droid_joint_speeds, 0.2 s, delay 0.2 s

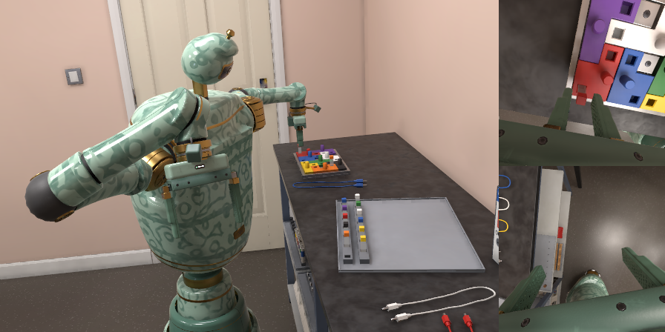R joints 158 83 -116 125 -139 143 -160, 367 -422 301, 23 -20 -95, -62 -78 1, 110. L joints 102 133 -98 73 121 -101 4, 6 754 73, 1 1 -100, 53 -85 0, 28. Torso joints 306. Base. Camera 887 -1104 702, -49 80 -33, 86 49 -9

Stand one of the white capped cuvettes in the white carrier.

[0.01, 0.00, 0.00, 0.00, 0.00, 0.01, 0.00, 0.00, -0.21, -0.09, 0.08, 0.74, 0.07, 0.07, 0.68, 0.62, 0.000, 0.000, 0.000, 0.00]
